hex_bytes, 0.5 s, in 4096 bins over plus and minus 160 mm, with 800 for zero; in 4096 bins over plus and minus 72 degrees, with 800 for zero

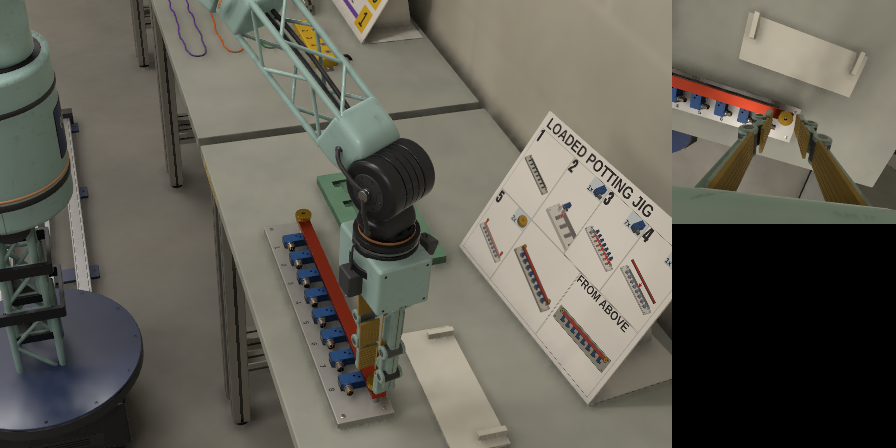R 82 1024 1008, -1 100 1, 44 2 -90, 43. Base. Camera 1957, 1 60 80, 100 -2 0

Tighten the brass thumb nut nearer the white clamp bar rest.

8038208977FF80B7EBEA0800800800
